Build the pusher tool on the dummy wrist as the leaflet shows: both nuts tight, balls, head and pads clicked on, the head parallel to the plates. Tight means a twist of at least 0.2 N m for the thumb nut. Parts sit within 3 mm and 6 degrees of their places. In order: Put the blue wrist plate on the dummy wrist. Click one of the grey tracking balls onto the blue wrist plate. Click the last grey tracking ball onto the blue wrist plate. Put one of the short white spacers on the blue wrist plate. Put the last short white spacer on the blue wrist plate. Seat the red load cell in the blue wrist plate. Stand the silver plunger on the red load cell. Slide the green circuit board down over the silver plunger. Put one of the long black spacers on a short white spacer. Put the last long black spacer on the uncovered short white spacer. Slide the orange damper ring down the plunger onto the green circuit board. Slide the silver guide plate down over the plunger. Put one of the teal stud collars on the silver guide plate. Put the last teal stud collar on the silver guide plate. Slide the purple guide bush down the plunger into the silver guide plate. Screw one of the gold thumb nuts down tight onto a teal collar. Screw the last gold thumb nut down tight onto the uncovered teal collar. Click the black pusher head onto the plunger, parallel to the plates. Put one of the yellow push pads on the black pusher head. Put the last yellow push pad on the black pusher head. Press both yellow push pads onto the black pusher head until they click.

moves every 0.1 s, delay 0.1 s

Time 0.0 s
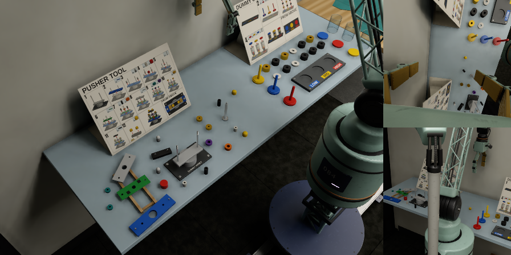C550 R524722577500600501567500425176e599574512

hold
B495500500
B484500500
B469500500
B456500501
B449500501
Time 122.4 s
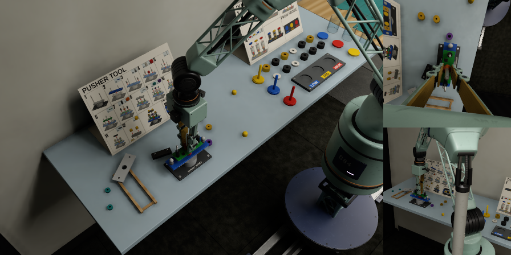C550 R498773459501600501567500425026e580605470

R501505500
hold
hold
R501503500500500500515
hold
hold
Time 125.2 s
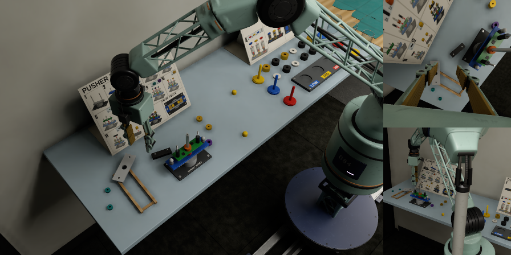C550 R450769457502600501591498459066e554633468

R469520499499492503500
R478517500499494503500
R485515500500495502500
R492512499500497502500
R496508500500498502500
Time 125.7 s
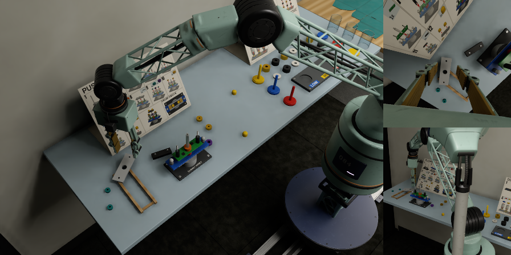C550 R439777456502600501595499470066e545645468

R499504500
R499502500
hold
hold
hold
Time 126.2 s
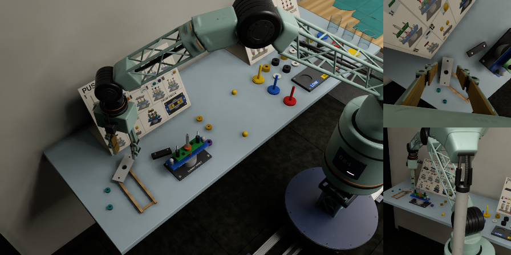C550 R439778456500600501596500470066e545645468

R499505497
R498510493
R498518493
R498522495
R499521497
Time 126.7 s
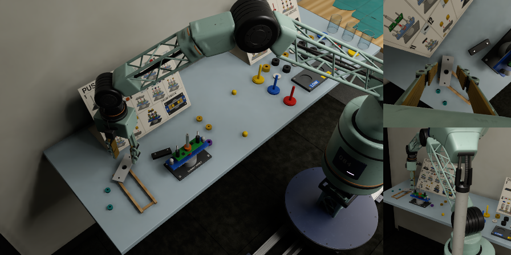C550 R438785454500600501596500470066e543649466

R501517498
R501511500
R500507500
R500503500
hold
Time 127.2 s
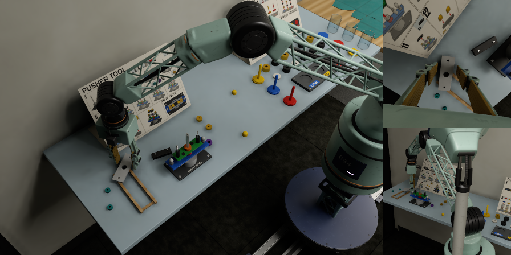C550 R438791453500600501596500470066e542652466

hold
R500500500500500500460
R500500500500500500460
R500500500500500500460
hold
R500500500500500500460
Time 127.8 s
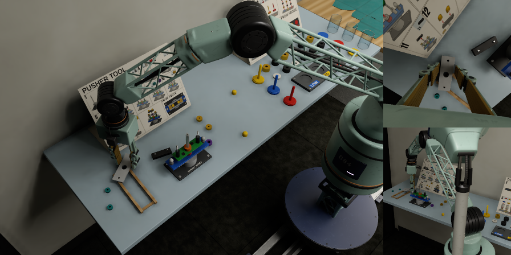C550 R438791453500600501596500470043e542652466

R500500500500500500460
R500500500500500500490
R500500500500500500490
R500500500500500500490
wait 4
R500493500
R501483501500502500500
R507469503500505500500
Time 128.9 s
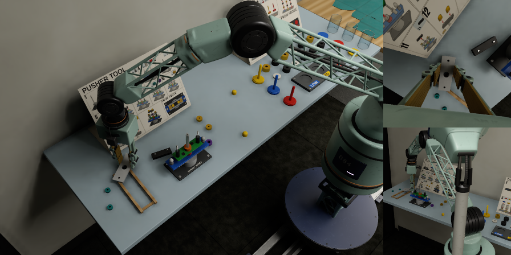C550 R438789453500600501595500470043e543650466

R515462506500508500500
R527463509500509500500
R537468511500510499500
R542471512500510498500
R542470512500510498500
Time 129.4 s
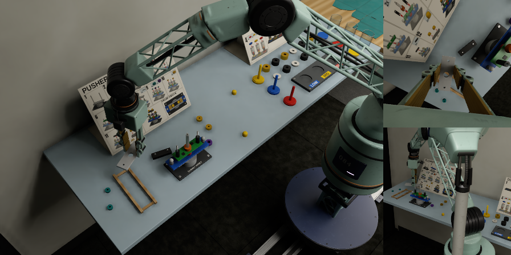C550 R451772457498600500589502455043e558627470

R542471513500511497500
R541471513500511497500
R541473512500510497500
R540474512500510497500
R538476512500509497500
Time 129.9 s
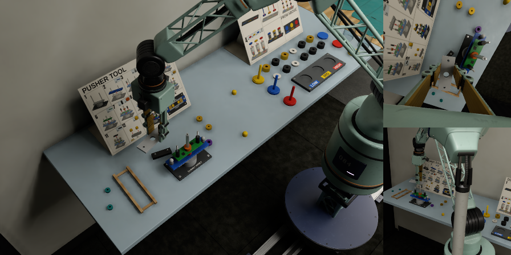C550 R474756464497600500579502439043e577607474

R536478512500508497500
R532481510501508497500
R528485509501507497500
R522490507500505497500
R517495505500504498500
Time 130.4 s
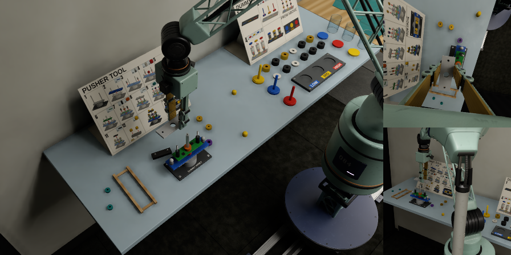C550 R491746469499600500569501428043e591596477

R509501502
R504504500501501499500
R500505500500501499500
hold
hold
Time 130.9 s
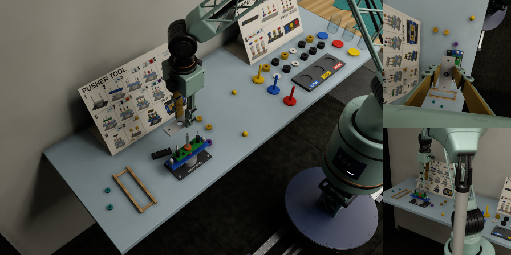C550 R495747470500600501567500425043e592595477

hold
hold
hold
hold
R506500494
R512500488
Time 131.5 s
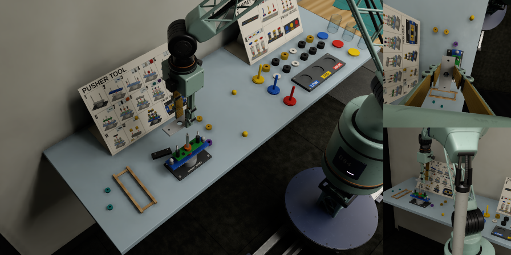C550 R496747470501600500566500425043e592595477

R515500483
R514501484
R510504488
R506505494
R502508497
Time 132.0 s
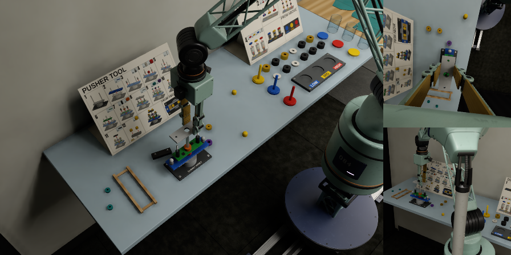C550 R502749463500600501567501425043e596593473

R501511498
R501514499
R501516500
R500514500
R500511500
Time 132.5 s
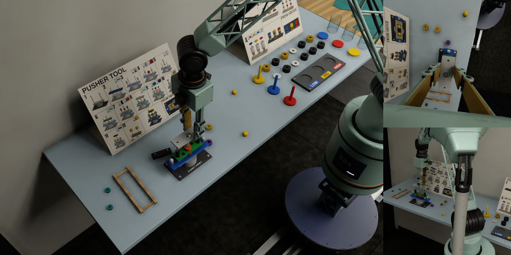C550 R502755462501600500566500425043e593595473

R500508500
R500507500
hold
R501501500
hold
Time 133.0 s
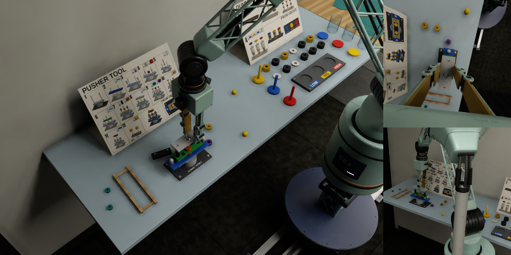C550 R502759462500600500567500425043e590597473

hold
R500505500
R500510500
R500512500
R500510501
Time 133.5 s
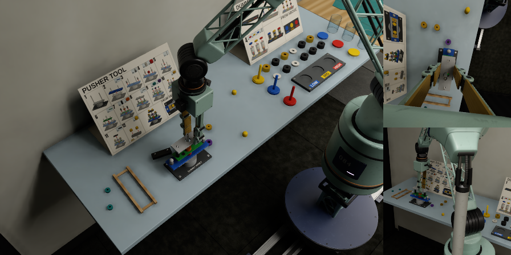C550 R502762462500600500566500425043e589598472

R499510500
R499513500
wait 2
R499510500
R499507501
R499504501
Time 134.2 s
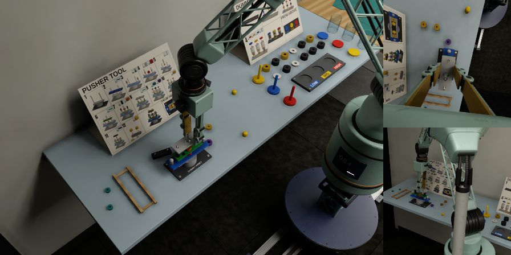C550 R502762462500600500566500425043e588598473

R499502501
R499504501
R499507501
R499510501
R499512501
R499511501
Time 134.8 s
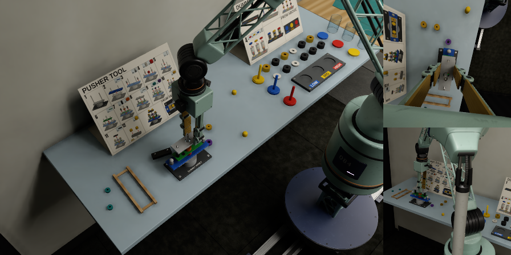C550 R502764462500600500567500425043e587599472

hold
hold
R500500500
hold
hold
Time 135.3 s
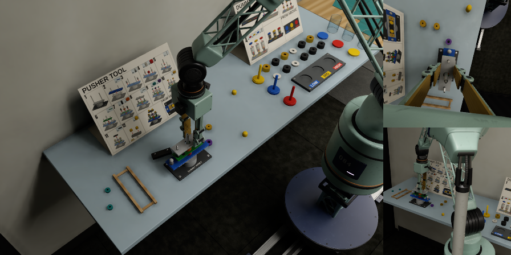C550 R502765462501600500567500425043e587599472

R500500500500500500515
hold
hold
hold
hold
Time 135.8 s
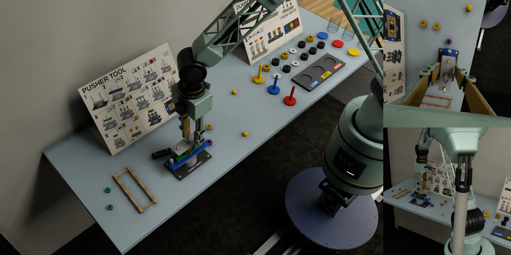C550 R502765462500600500567500425058e587599472

hold
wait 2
R500492501
R500481500
R498465499
R493456496
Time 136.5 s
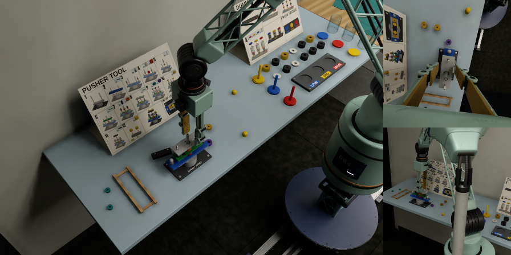C550 R502760462500600500567500425058e589598473

R479464489
R463480482500500499483
R454503478
R453517477
R452525477500500501500
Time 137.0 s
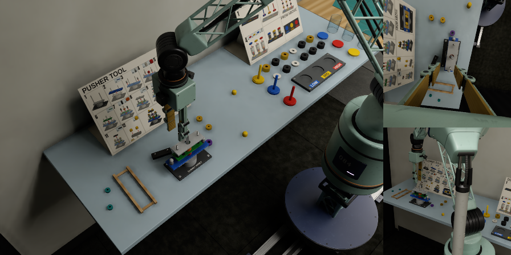C550 R484749453502600501567499425041e582603468

R453525478
R455525479
R455526479
R453527478
R452527477
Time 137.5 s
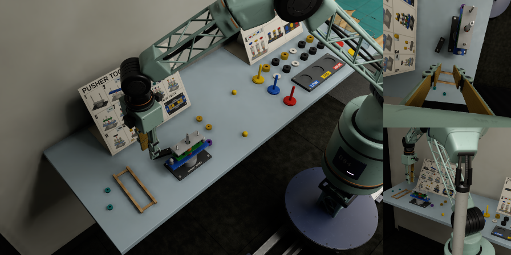C550 R459762442503600501566499425041e561625461

R453528476
R454529476
R455527477
R457526478
R462523480
